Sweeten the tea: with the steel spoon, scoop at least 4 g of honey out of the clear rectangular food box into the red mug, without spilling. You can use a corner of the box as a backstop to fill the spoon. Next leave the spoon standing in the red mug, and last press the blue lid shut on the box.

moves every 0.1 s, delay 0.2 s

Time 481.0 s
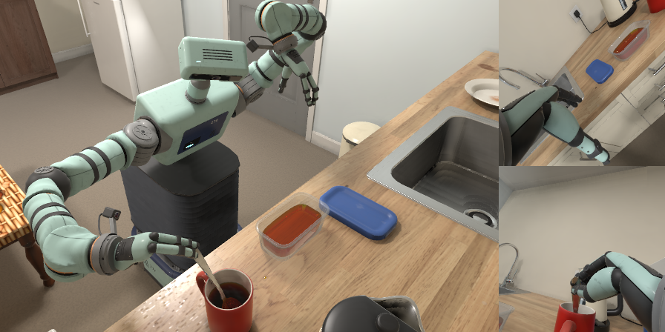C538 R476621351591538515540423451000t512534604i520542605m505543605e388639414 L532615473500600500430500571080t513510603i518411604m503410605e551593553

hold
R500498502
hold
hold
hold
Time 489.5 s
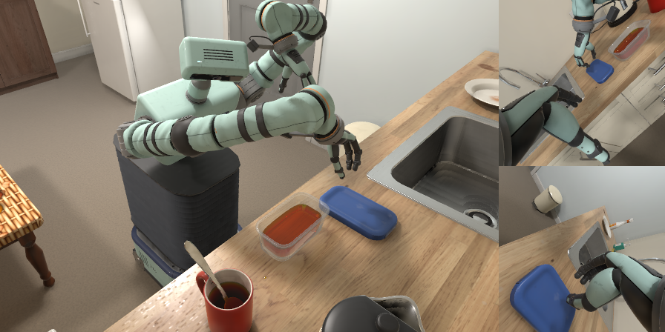C538 R554631415524594475571500570027t512519604i520559606m505559605e467617432 L532615474500600500430500571080t513510603i518411604m503410605e551593553

R497500501
hold
hold
hold
R497499501t500499500i500503500
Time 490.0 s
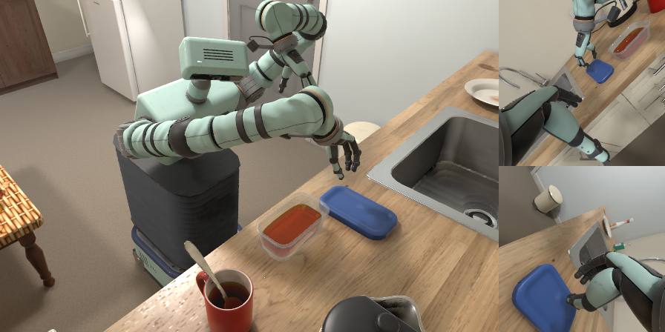C538 R554631415524594475571500570027t512519604i520559606m505559605e466618431 L532615474500600500430500571080t513510603i518411604m503410605e551593553

Rt500487502i500516500m501509501
Rt500469498i499532495m500524499
Rt500461491i498539489m499539492
Rt500465486i497532486m498540486
Rt499477486i498520488
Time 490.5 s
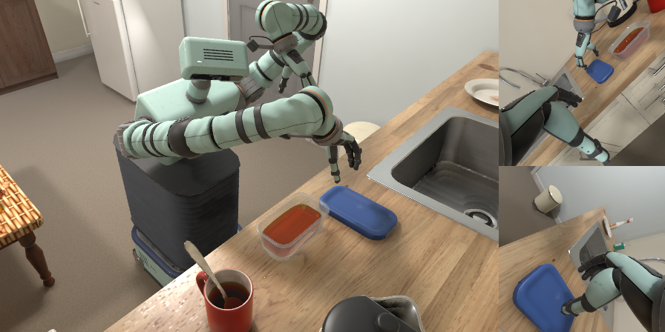C538 R553631415524594475571500570080t512486601i519595599m505590602e466618431 L532615474500600500430500571080t513510603i518411604m503410605e551593553

Rt501489491i499510493m499514491
hold
Rt501498498
Rm500501500
hold
